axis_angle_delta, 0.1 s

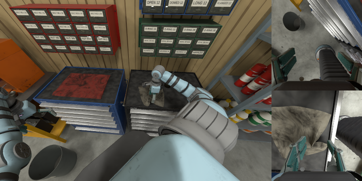R 309 -411 63, 0 0 -100, -73 68 0, 66. L 551 212 129, 0 0 -100, 0 -100 0, 120. Camera 79 -51 609, 50 -42 -76, -65 -76 0

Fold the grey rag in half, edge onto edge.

right position: -0.1 0.3 2.5; rotation: -0.19 -0.01 0.98 3.6; gripper: 7.3
left position: 0.0 0.0 0.0
